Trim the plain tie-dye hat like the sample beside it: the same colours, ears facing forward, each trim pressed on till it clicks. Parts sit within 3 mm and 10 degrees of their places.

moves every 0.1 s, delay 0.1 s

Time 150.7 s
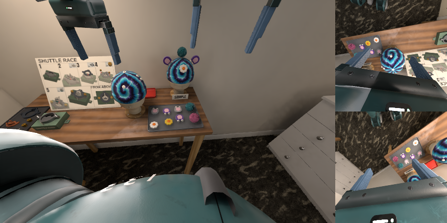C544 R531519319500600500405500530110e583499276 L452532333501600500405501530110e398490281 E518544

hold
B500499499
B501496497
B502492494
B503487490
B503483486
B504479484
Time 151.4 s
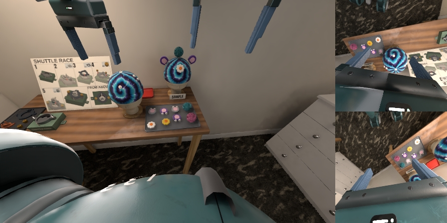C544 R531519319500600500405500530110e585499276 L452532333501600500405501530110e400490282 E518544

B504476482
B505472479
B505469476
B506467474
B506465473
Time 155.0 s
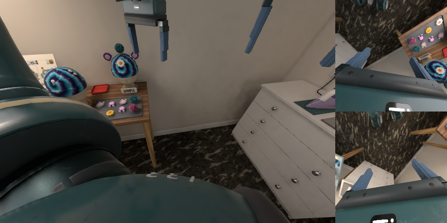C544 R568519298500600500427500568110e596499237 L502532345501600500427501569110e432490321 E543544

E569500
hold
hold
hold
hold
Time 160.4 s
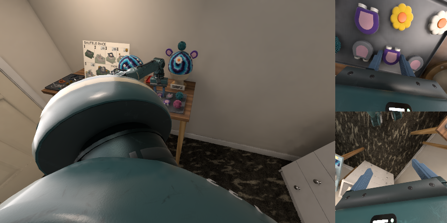C544 R586519275500600500451500587110e595499208 L487620409499600490402501519046e451560349 E561544

L500489505505499499500
L499485507508500498500
L499485508511503497500e481485495
L499485508512504496500e480495491
L498483509514506496500e481508488
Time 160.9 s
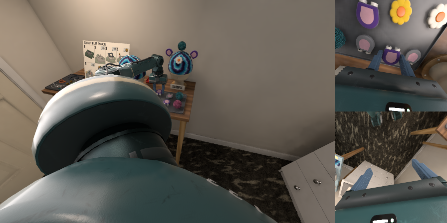C544 R586519275500600500451500587110e595499208 L486613412503600506402502521046e443554346 E561544

L496479510517510498500e483523484
L494474510519512499500
L493474509519511500500
L493477507517509501500
L495484505513507502500
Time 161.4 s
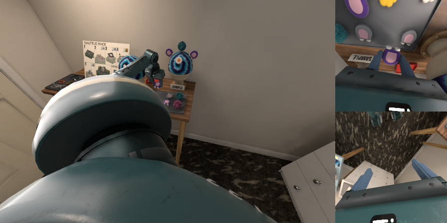C544 R586519275500600500451500587110e595499208 L483600417509592537408493539046e435565338 E561544

L498490503508504502500
L499495501504502501500
L500499500
hold
hold
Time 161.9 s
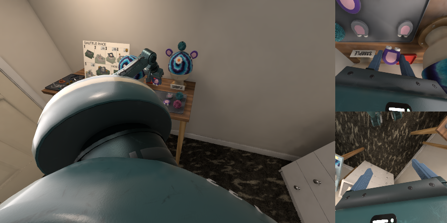C544 R586519275500600500451500587110e595499208 L483598418509589544410489542046e434567336 E561544

L499494501505502500500
L497488503510505501500
L494482504514507503500
L493477505519508504500
L491472505523509506500
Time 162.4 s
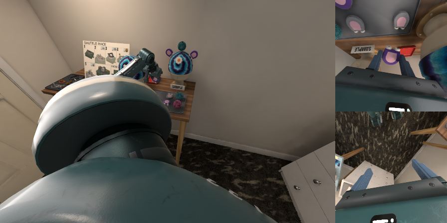C544 R586519275500600500451500587110e595499208 L481590419511579560415476547046e430571331 E561544

L490467505526510507500
L490464504528509507500e486512476
L490463502528508507500
L490462502528508508500
L489463503528507508500
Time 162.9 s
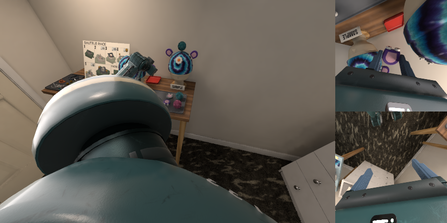C544 R586519275500600500451500587110e595499208 L475571421515542589429442539046e424578318 E561544

L489468502525505507500
L489473501521503506500
L490479501517502504500
L491484501512502503500
L492491501507501502500
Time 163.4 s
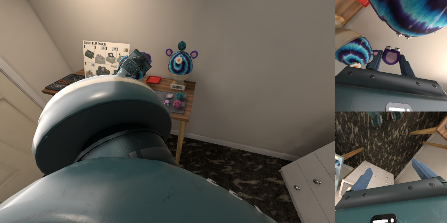C544 R586519275500600500451500587110e595499208 L469558422518510598438424519046e422583310 E561544

L494496501503500501500
hold
hold
L500500500500500500500
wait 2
L497504501
L493507502501501500500
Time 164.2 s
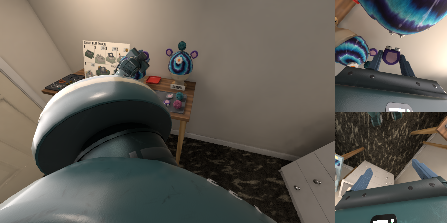C544 R586519275500600500451500587110e595499208 L468556422518507598439423517046e422583309 E561544

L491508502
L491507502501501500500
L493506501
L495505501
L496504501
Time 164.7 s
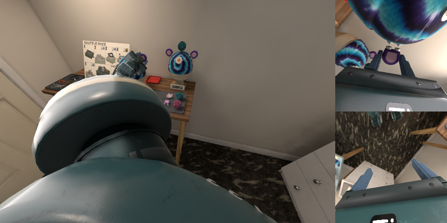C544 R586519275500600500451500587110e595499208 L464560423519506598439423517046e421583306 E561544

L497504501
L497503501
L497503501
hold
hold
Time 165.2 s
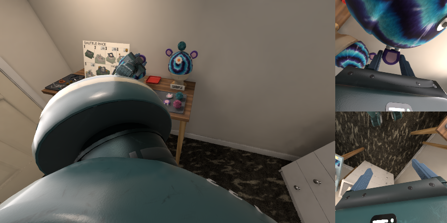C544 R586519275500600500451500587110e595499208 L462561423520506598439423517046e420583306 E561544

L499501500
L501500500
hold
hold
L501500499
hold
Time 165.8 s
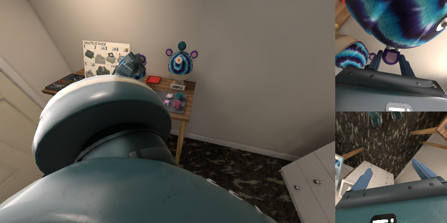C544 R586519275500600500451500587110e595499208 L463561423519506598439423517046e421583306 E561544

hold
L501500499500501500514
L501500499500501500510
L501499500500500500500
hold
L501500495
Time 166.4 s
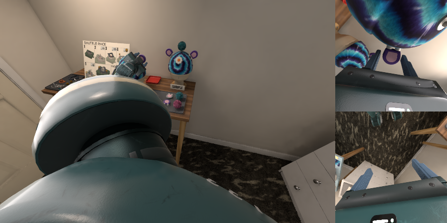C544 R586519275500600500451500587110e595499208 L463561423519506598439423517056e420583306 E561544

L501502485
L505509477497499500500
L514519474490499498500
L522525476483497496500
L524528481476495494500e502496513
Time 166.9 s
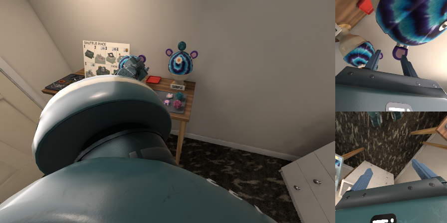C544 R586519275500600500451500587110e595499208 L468568412518519597436428526056e421587301 E561544

L523529485472494492500e503490524
L521528487470493492500
L521526488470491492500
L521526489470490493500
L520526488470490494500
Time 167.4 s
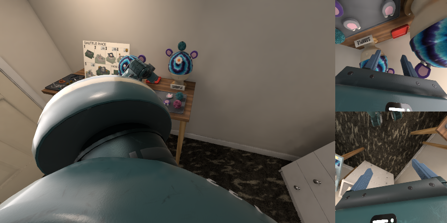C544 R586519275500600500451500587110e595499208 L480583405511564576421459546056e425581317 E561544

L520525486470489494500
L519524486470488495500e516482532
L519524486470488496500e517479531
L520524485470487498500
L520523484471487499500
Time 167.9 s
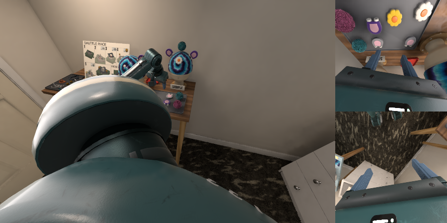C544 R586519275500600500451500587110e595499208 L491597397506594532409492540056e435571334 E561544

L519521485473488501500
L517521486477490502500
L513518489482492502500
L510516491486494502500
L507513494491496502500
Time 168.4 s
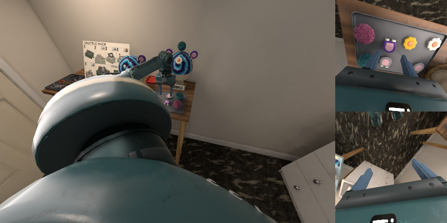C544 R586519275500600500451500587110e595499208 L499607391500600494403501524056e444561345 E561544

L504510497496498501500e505497504
L501506499
L500502499500500500500
hold
hold
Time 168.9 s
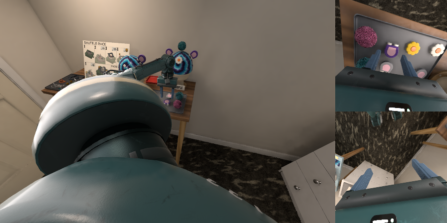C544 R586519275500600500451500587110e595499208 L500609390499599490403501522056e445560346 E561544

hold
hold
L499506500
L498511500
L499514500499500500500
L500515500
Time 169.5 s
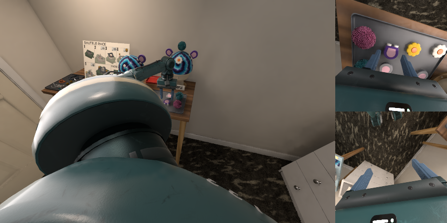C544 R586519275500600500451500587110e595499208 L500613390499599489403501522056e445562345 E561544

L500514500
L500512499
L500509500
L500507500
L499504499
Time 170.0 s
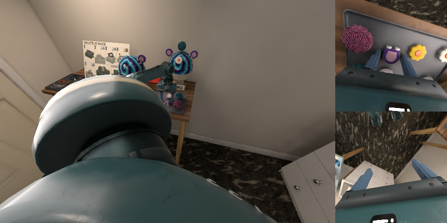C544 R586519275500600500451500587110e595499208 L500619390499599489403501522056e446565345 E561544

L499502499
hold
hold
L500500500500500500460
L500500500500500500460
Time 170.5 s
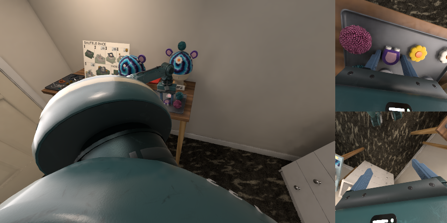C544 R586519275500600500451500587110e595499208 L500620389499599489403501522051e445565344 E561544

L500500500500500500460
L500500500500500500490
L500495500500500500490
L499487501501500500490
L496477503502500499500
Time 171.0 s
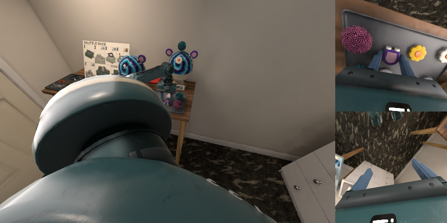C544 R586519275500600500451500587110e595499208 L500617390499599490403501522046e445564345 E561544

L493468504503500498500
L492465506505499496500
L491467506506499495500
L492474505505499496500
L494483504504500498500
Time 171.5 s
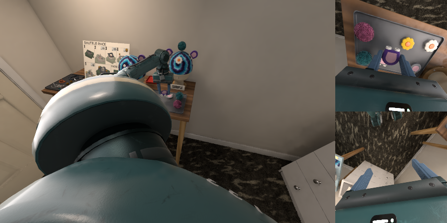C544 R586519275500600500451500587110e595499208 L496600392506600499403506521047e440563342 E561544

L497492502502500499500
L499497501
hold
hold
hold
L497491502503499498500
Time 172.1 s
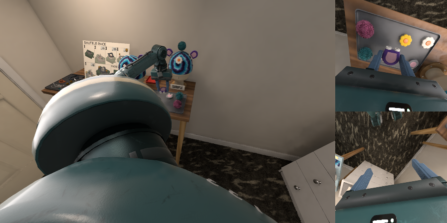C544 R586519275500600500451500587110e595499208 L495598393507600500403507521046e439563342 E561544

L492480505506499495500e492502494
L487471508508498493500e488502491
L483465510511498491500e490507490
L478460513514496488500e488510487
L473458515515495486500e488512485
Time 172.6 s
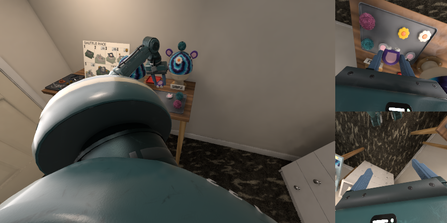C544 R586519275500600500451500587110e595499208 L488584397519597516403516520046e434567337 E561544

L470459516516494485500
L469462517516493484500
L467463519516491483500
L465464519516491482500
L462465520516490482500
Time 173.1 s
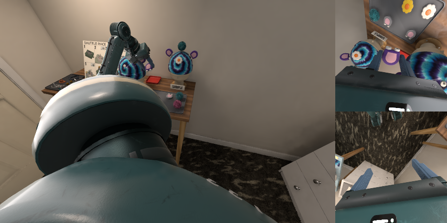C544 R586519275500600500451500587110e595499208 L471563406542578546409539516046e433575331 E561544

L460468521516489482500
L458473523516489482500
L456478525515488482500e505508498
L454484526514488483500
L452489526514487484500
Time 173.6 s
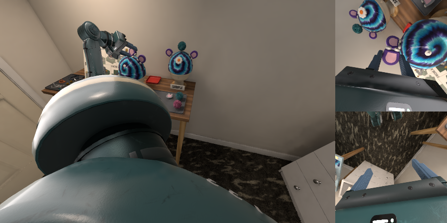C544 R586519275500600500451500587110e595499208 L448548418551544574424564514046e436580330 E561544

L450497527514487486500
L450503528514487488500
L455511526512489491500
L464517522509491494500
L475518516507493497500
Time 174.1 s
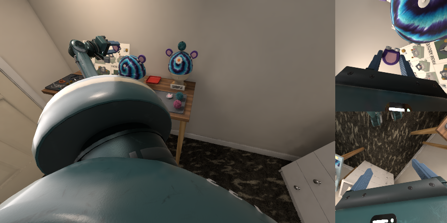C544 R586519275500600500451500587110e595499208 L423549431540514591437576516046e441582332 E561544

L484516510505495499500
L493512505503497499500
L499508502
hold
L501500501
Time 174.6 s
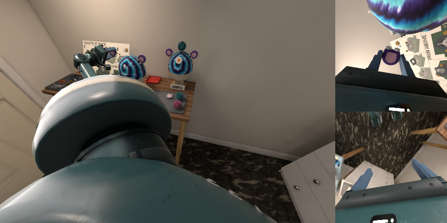C544 R586519275500600500451500587110e595499208 L417556435534507594438576517046e442583332 E561544

hold
L500500500
hold
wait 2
L503503499
L506506498
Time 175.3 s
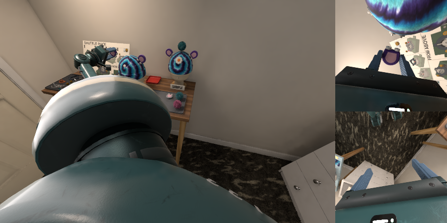C544 R586519275500600500451500587110e595499208 L417556435534507594438576517046e443584331 E561544

L508508498501500500500
L509509498
L507507498
L505505499
L504503499
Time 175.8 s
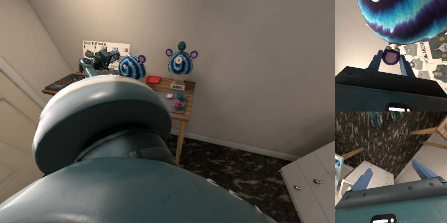C544 R586519275500600500451500587110e595499208 L421560434534506594438576518046e445588330 E561544

L504503499
L504503499
L503503499
L502503498
hold
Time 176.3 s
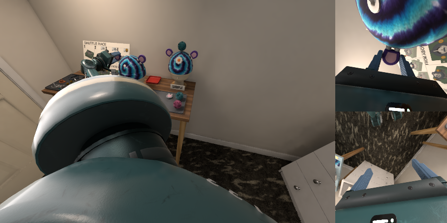C544 R586519275500600500451500587110e595499208 L423561434534506594437576518046e447589329 E561544

L500501499
L499500500
hold
L499500500
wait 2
L499499500500500501515
L499499500500500501510
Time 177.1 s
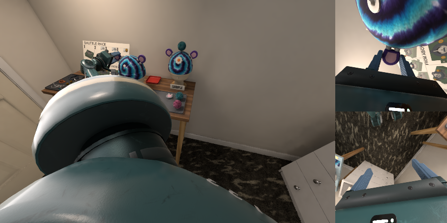C544 R586519275500600500451500587110e595499208 L422561434534506594437576518046e446589329 E561544

hold
L500500500
L499500494
L496499484
L497500473499501501500
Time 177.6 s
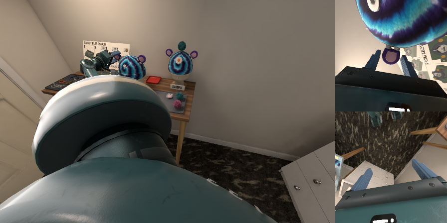C544 R586519275500600500451500587110e595499208 L422561432534506594437575518056e446590327 E561544

L502502463498502502500
L512507456495504507500
L523513454490507515500
L530519458486510520500
L533523464485512523500
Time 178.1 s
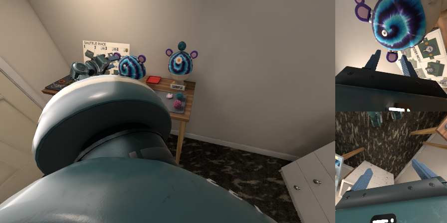C544 R586519275500600500451500587110e595499208 L428564411538522590427567515056e443599314 E561544

L533527470484512524500
L532530474484512525500
L531533477484512525500
L531534479484512525500
L530537481484512524500
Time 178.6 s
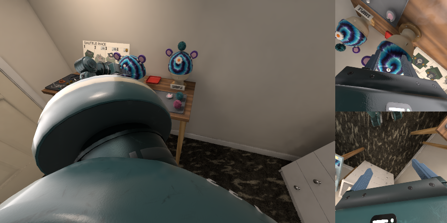C544 R586519275500600500451500587110e595499208 L445580396536563569407533518056e434597305 E561544

L529539484485511522500
L527539486485509520500
L524537489487506517500
L518532492490504512500
L512526496493503508500
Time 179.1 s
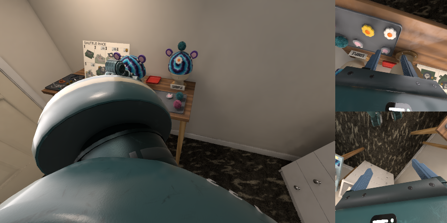C544 R586519275500600500451500587110e595499208 L459601388516588544404504528056e430594305 E561544

L507518499496502504500
L504511500498501502500
L502506499
hold
hold
